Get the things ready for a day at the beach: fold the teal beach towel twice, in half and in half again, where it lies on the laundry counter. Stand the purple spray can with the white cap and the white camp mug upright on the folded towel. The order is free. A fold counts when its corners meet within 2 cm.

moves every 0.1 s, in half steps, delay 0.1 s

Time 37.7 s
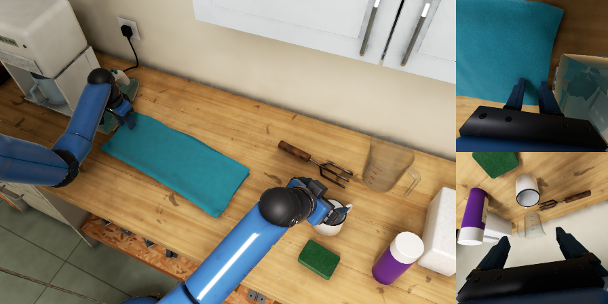C554 R544692353553571546434500575094e455671275 L396746459506599509416500555031e380685375

L500514500
hold
hold
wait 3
L500504500
L500506500
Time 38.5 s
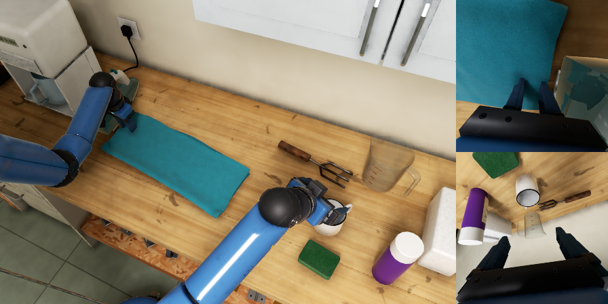C554 R544692353553571546434500575094e455671275 L396748460506599509416500555031e380685375

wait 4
L500504500500500500490
L500504500500500500490
L500506500500500500490
hold
L499504497500500500490
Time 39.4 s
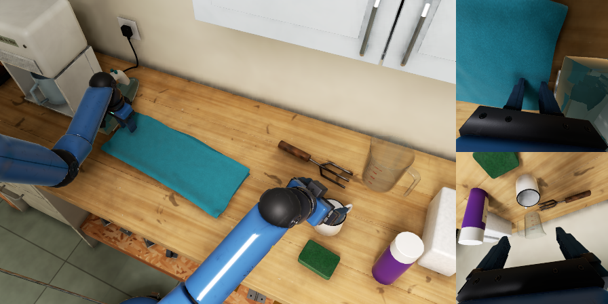C554 R544692353553571546434500575094e455671275 L396748460506599509416499555027e380685375

L499504497500500500490
L498506499498500499490
L498506499498500499490
L499504497500500500492
L501506498499500502494
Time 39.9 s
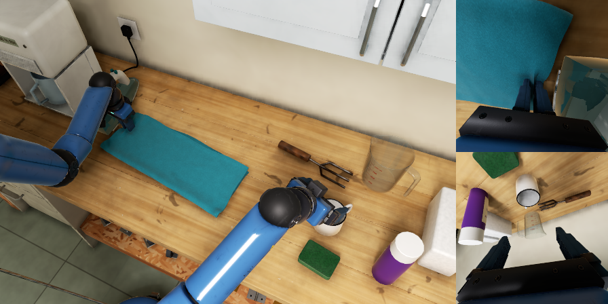C554 R544692353553571546434500575094e455671275 L396748460506599509417500555013e380685375

L501506498499500502494
L499504497500500500494
hold
hold
hold
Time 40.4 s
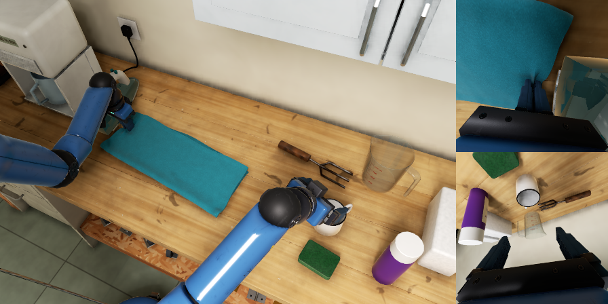C554 R544692353553571546434500575094e455671275 L396748460506599510417499555008e380685375

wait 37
L504486495
L512470491501500498500
L520452486504500495500
R500498500 L527434480504500495500
L537420473506500494500
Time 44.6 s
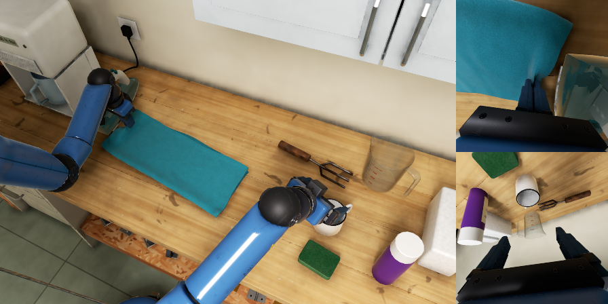C554 R544692353553571546434500575094e455671275 L400738457508599512416500555007e381686371

L546414468509500493500
L553416466511500493500
L556418463511500493500
L561424461512500496500
L567432456511500498500
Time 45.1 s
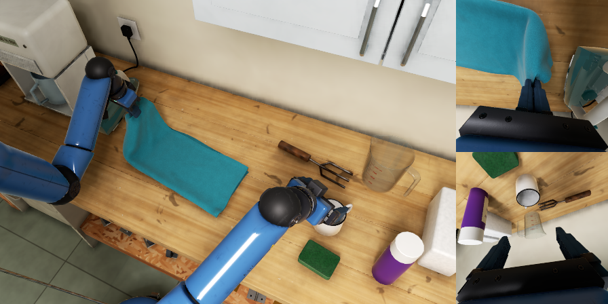C554 R544692353553571546434500575094e455670275 L414715447513596523416498555007e383689364

L573440452513502500500
L575448451513502505500
L577460447512500509500
L582472445511500510500
L584486445510500512500
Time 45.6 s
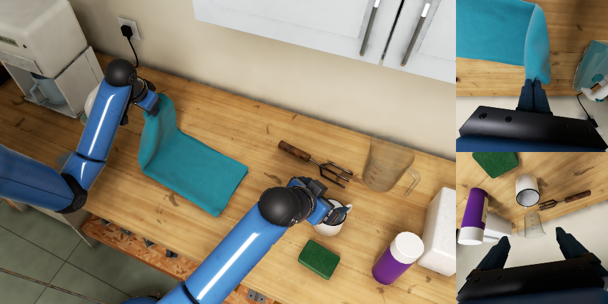C554 R544692353553571546434500575094e455670275 L435703433508594534417487554007e390689358

L582498445510500514500
L582512445507500515500
L581522447506500517500
L579532448505500517500
L576542449501498515500
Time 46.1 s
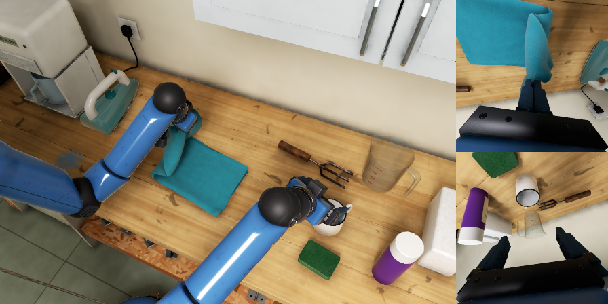C554 R544692353553571546434500575094e455671275 L458707419493591541420470552006e402687355

L571554451497496514500
L565562456495496513500
L559572460492496510500
L554578464490496509500
L543578471491496507500
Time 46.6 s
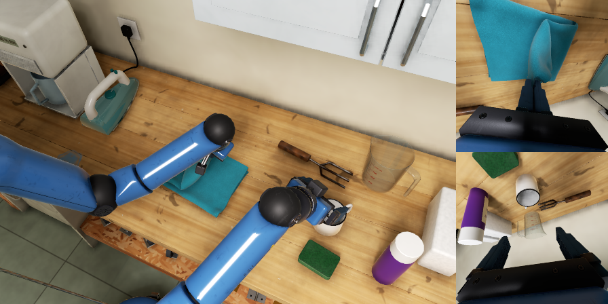C554 R544692353553571546434500575094e455671275 L474723408481591537422463551006e412683354

L532574476492498505500
L523568483492498504500
L515560488493498502500
L509548493494498500500
L506536496496498501500
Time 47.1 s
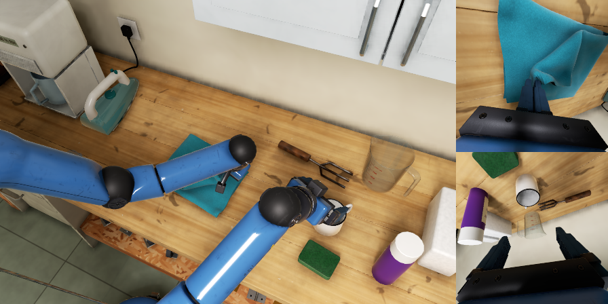C554 R544692353553571546434500575094e455671275 L482743403475592530423462551006e423677356

L503520497
hold
hold
L497502501
L497502501498500499522
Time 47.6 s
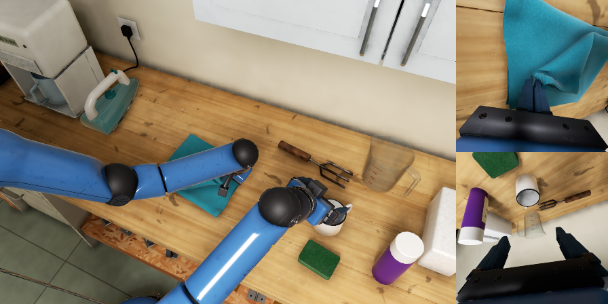C554 R544692353553571546434500575094e455670275 L482745402474592529423463551006e424676357

hold
L498502499500500500500
hold
L499500502
hold
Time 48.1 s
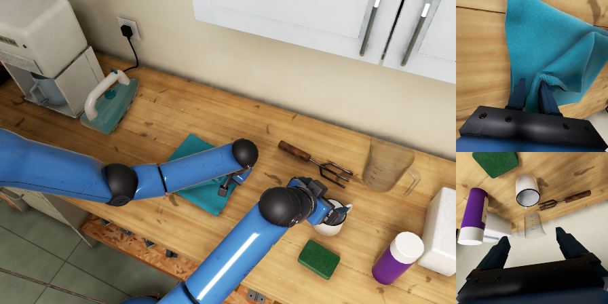C554 R544692353553571546434500575094e455671275 L482745402474592528423463551028e424676357

hold
hold
L508488495
L517472489
L517462489
L514460490
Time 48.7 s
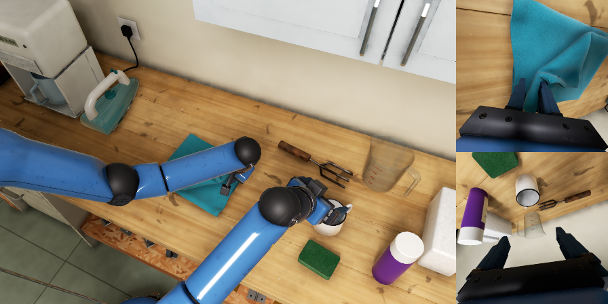C554 R544692353553571546434500575094e455671275 L485740401475592528423463551028e426675356

L512462491502500501500
L508468495
L503482497
L501494498
hold
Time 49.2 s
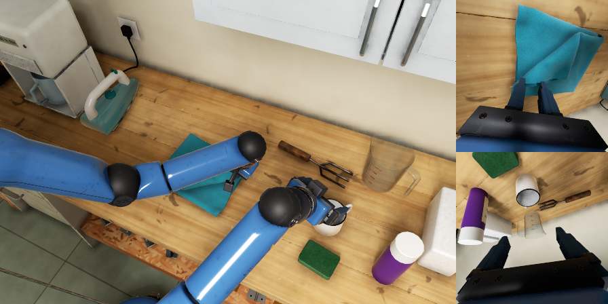C554 R544692353553571546434500575094e455671275 L487734399474592529423462551028e427675356

hold
hold
L491498512494506498478
L483496524488514493500
L475494533482518491500
L470494540480520491500
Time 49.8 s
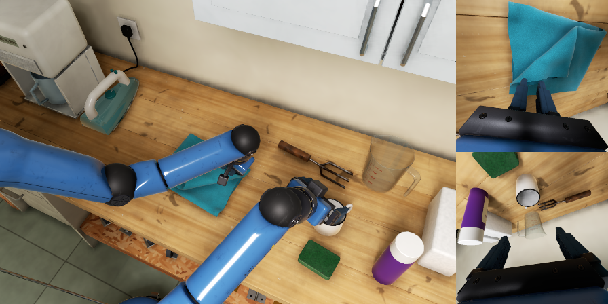C554 R544692353553571546434500575094e455671275 L484733404480595523426470560007e422677358

L467494543478522490500
L468494541479524488500
L466496541479524488500
L464498540478524490500
L460500541478524490500
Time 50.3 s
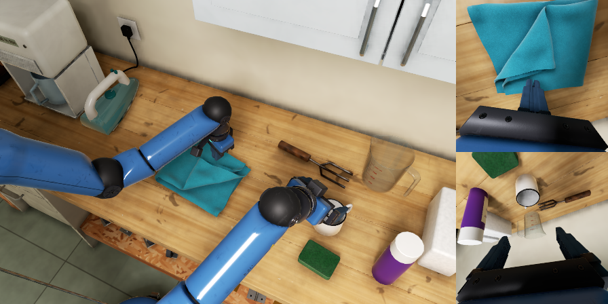C554 R544692353553571546434500575094e455671275 L476732414493599508438490578002e415680364

L456504539478524490500
L454506539478524490500
L455508537479524488500
L457512531481522489500
L461516526484518492500
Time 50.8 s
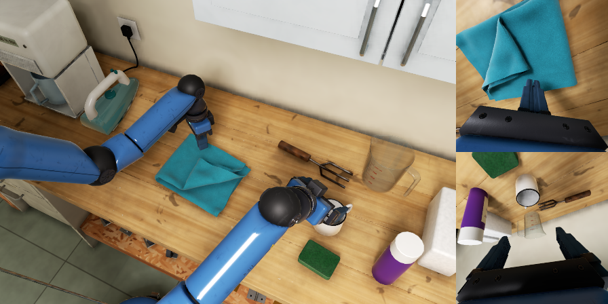C554 R544692353553571546434500575094e455671275 L462734425504599485460515590002e407679374

L474528514489512496500
L484540503494508498500
L493538495
L499528491
L504516478
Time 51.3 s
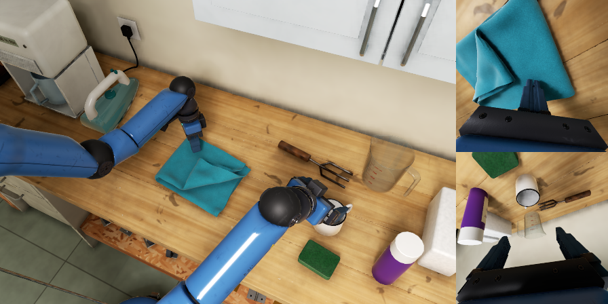C554 R544692353553571546434500575094e455671275 L458743426505598479467521592002e406679376

L509504465
L513498454
L514498443
L516500440
L516498440
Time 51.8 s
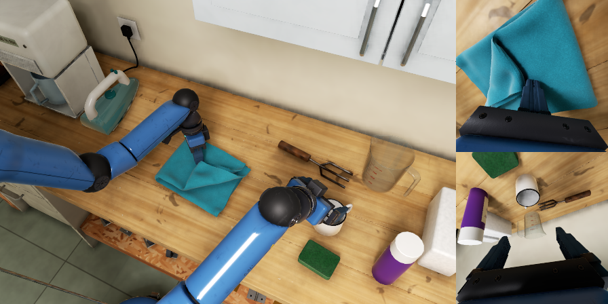C554 R544692353553571546434500575094e455670275 L462744413505598480467521592002e404683367

L515498442
L515496442
L515496442
L514496439
L516494440
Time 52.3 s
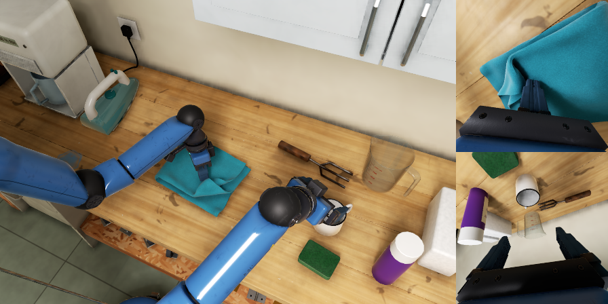C554 R544692353553571546434500575094e455670275 L466743397505598480466520592002e401687358

L515494442
L515494442
L513492441
L515488442
L514486443
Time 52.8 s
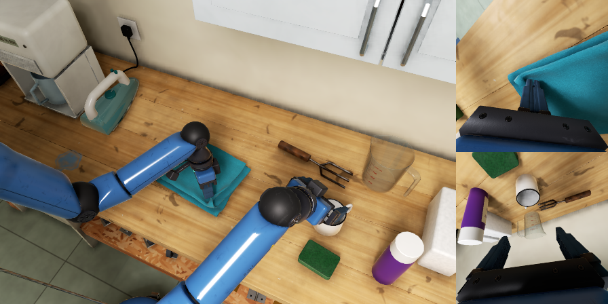C554 R544692353553571546434500575094e455670275 L471741381505598480466520592002e399689352

L514476450
L514466456
L509460469
L504460482
L503474492
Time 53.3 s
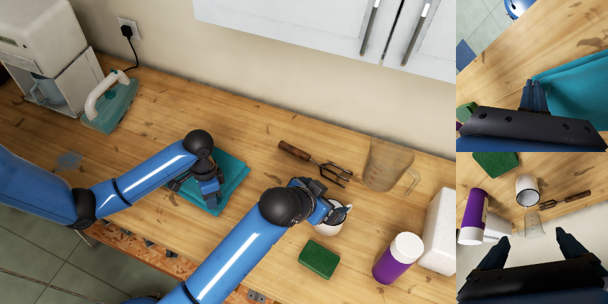C554 R544692353553571546434500575094e455671275 L474732371505598480466520592002e399689349

L501490498
hold
hold
L506502519502490501526
L514502537506480502500
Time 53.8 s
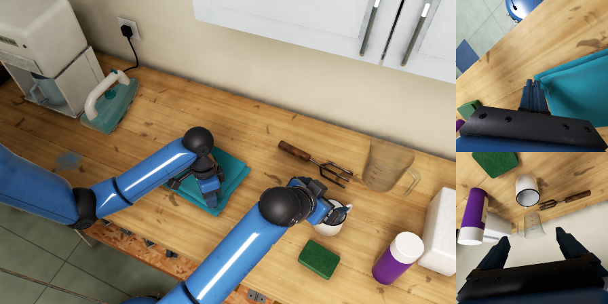C554 R544692353553571546434500575094e455671275 L474731372505598481464520591002e400689349

L519502552508474503500
L522504561509470505500
L527504567511468506500
L527506567511468504500
L527508567511470504500
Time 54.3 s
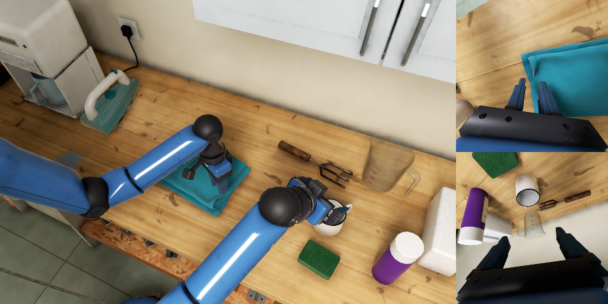C554 R544692353553571546434500575094e455671275 L481732389505599490439511579028e408685356

L528508570511468504500
L528506570509468503500
L527510567509470503500
L525518565509474503500
L523526555508480503500
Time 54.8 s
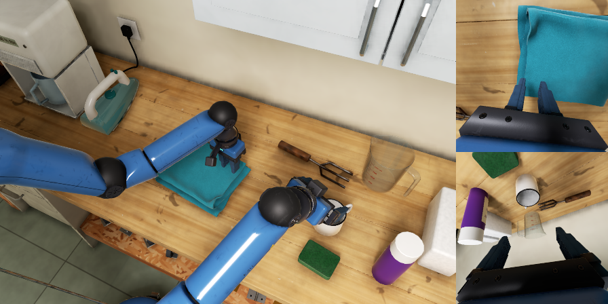C554 R544692353553571546434500575094e455671275 L488736407502600500419502559028e419677365

L515534535
L506540517
L502536505
L500528500
L498514499
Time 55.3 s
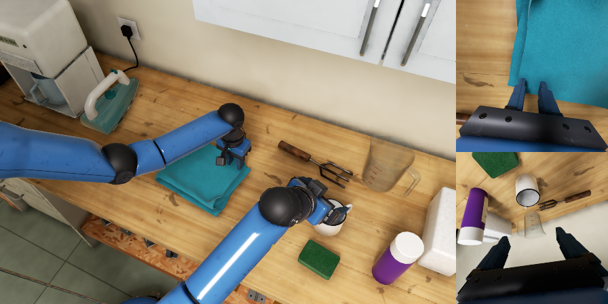C554 R544692353553571546434500575094e455671275 L490745413502600502417500555028e423672369

L498504499
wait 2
L500502500
hold
L500502500
hold
L498504499
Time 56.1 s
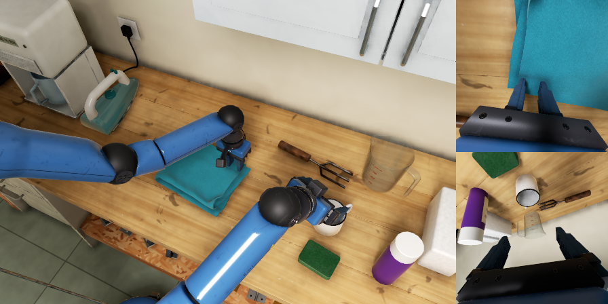C554 R544692353553571546434500575094e455670275 L490746413502600502417500555028e423672369

hold
hold
hold
L501502498500498500490
L501502498500498500490
L498502499500500500490
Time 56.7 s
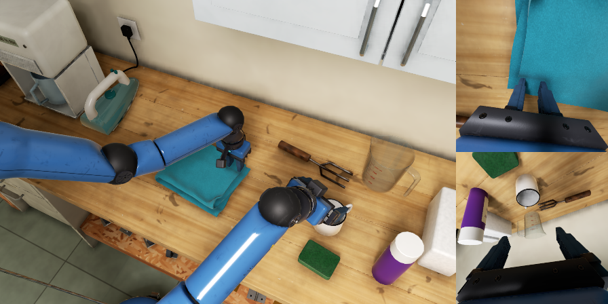C554 R544692353553571546434500575094e455671275 L490746413502600502416500555027e423673369

L498502499500502500490
L500502500500500500491
L500502500500500500494
L500502500500500500495
hold
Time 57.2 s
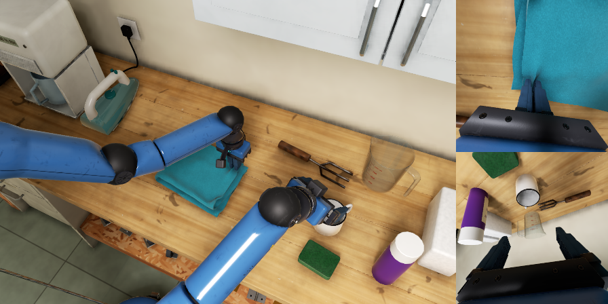C554 R544692353553571546434500575094e455671275 L490746413502600502416500555008e423673369

R500500500
hold
hold
L500502500500500500521
hold
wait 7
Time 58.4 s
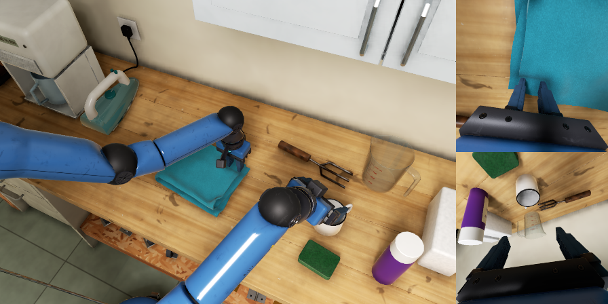C554 R544692353553571546434500575094e455671275 L490746413502600502416500555028e423673369

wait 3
L496482494
L489466483503500499500
L477472464505500498500
L465486449505500498500
L466500447503500497500
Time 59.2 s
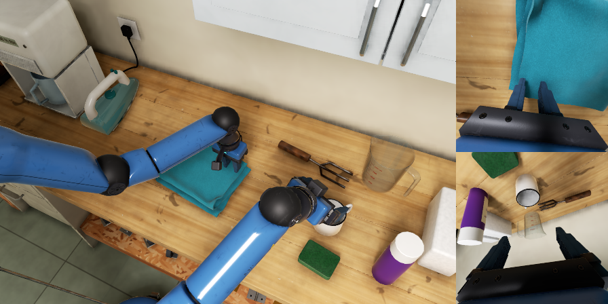C554 R544692353553571546434500575094e455671275 L486741406503600505416500555029e415680362

L473512456503502497500
L484522473
L493528489
L498518499
L498506499
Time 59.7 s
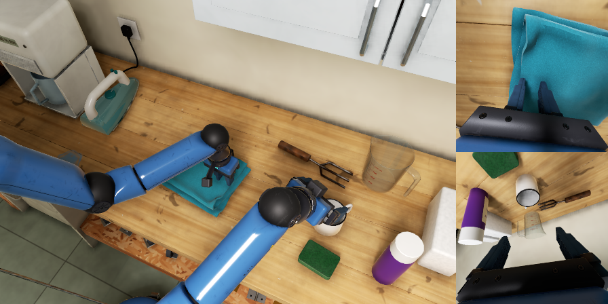C554 R544692353553571546434500575094e455671275 L482746400505600507417500555028e409684357

hold
hold
hold
L500504500
hold
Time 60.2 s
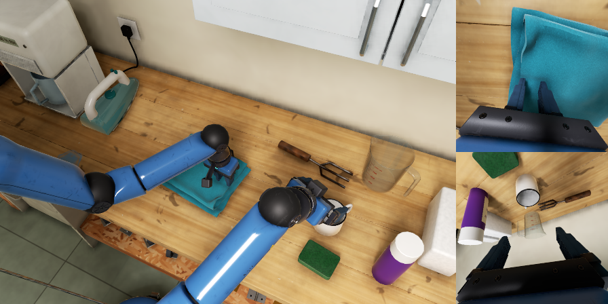C554 R544692353553571546434500575094e455671275 L482746399505600507417500555028e409684357

hold
L498504499
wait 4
L500504500
hold
L498504499
hold
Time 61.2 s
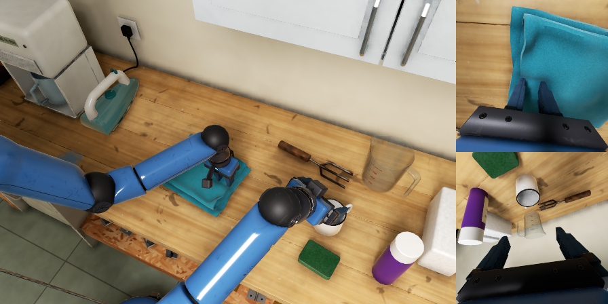C554 R544692353553571546434500575094e455671275 L482746399505600507417500556028e409684357

hold
L498504499500500500490
L498504499500500500490
L498504499499498502490
hold
L500504500500500500490
L500504500500502500490
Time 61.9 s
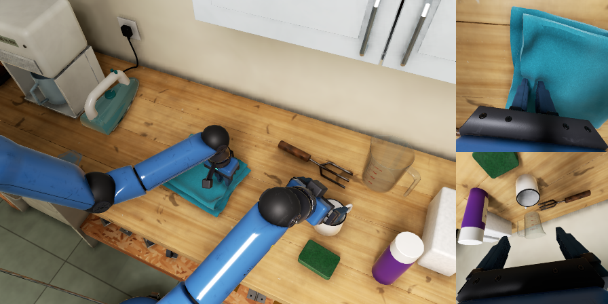C554 R544692353553571546434500575094e455671275 L482746399505600507416500555010e409684357

L500504500500500500495
L500504500500500500495
hold
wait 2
L500504500500500500490
hold
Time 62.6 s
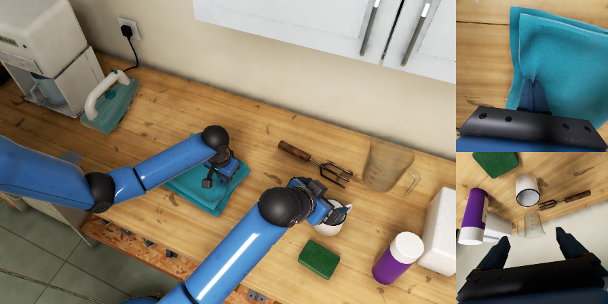C554 R544692353553571546434500575094e455671275 L482746399505600507417500555004e409684357

hold
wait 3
L501494496
L501490492
L502492488
L503494486
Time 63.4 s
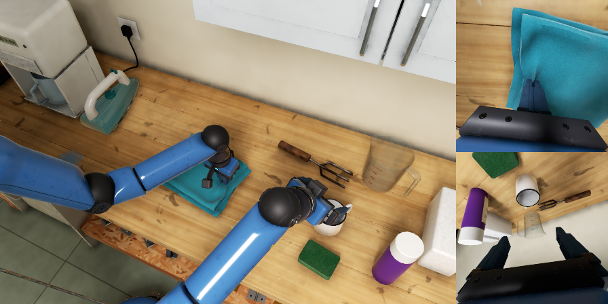C554 R544692353553571546434500575094e455671275 L482745398505600507417500555004e409685356

L503496491
hold
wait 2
L500500500500500500538
hold
hold
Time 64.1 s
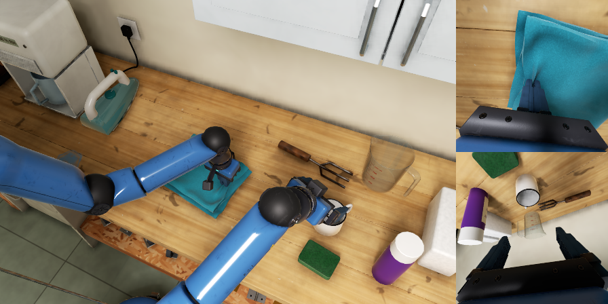C554 R544692353553571546434500575094e455671275 L483745397505600507417500555004e409685355

hold
hold
hold
hold
hold
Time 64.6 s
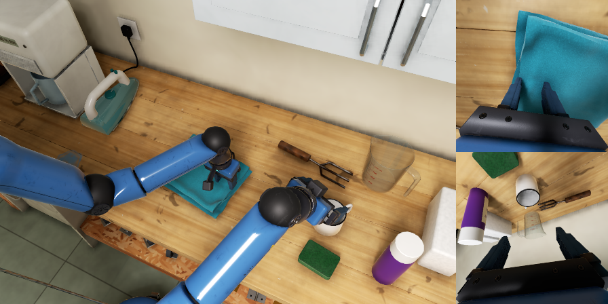C554 R544692353553571546434500575094e455671275 L483745397505600507417500555042e409684355

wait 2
L497496501494498504500
L495496502491498507500
L495502502492500504500
L497510501
hold
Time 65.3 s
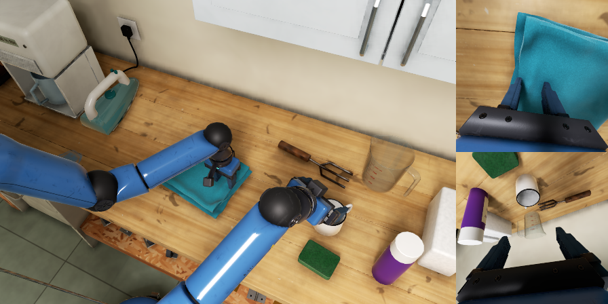C554 R544692353553571546434500575094e455671275 L482745397502600502416500555042e411683357

hold
hold
hold
hold
L499504502
hold
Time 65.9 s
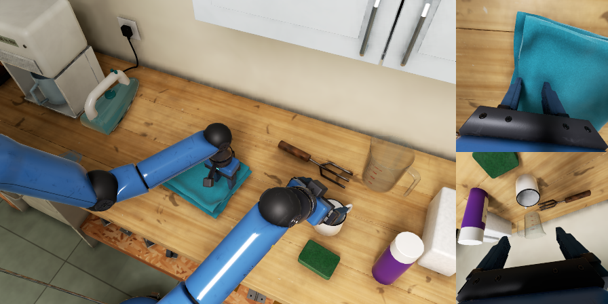C554 R544692353553571546434500575094e455671275 L482746397502600502416500555042e411683357

L498502499
L498502499
L500504500
L500504500
hold
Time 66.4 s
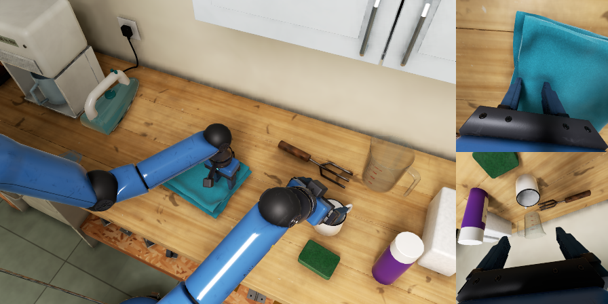C554 R544692353553571546434500575094e455671275 L482746397502600502416500555042e411683357

hold
hold
L500478500
L497454503
L484438515505498498500
L466430530510496495500
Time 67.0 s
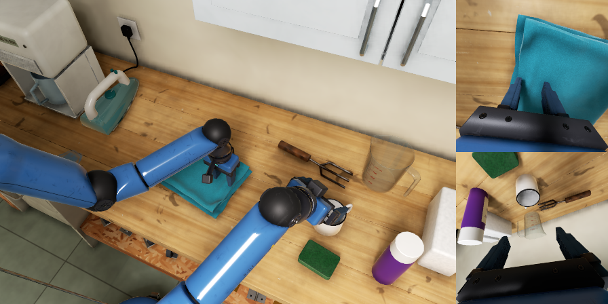C554 R544692353553571546434500575094e455671275 L480738399503600504416500554042e409684357

L445430546515496493500
L429434559518494492500
L422436567521492490500
L422438569521492490500
L422440569521494490500
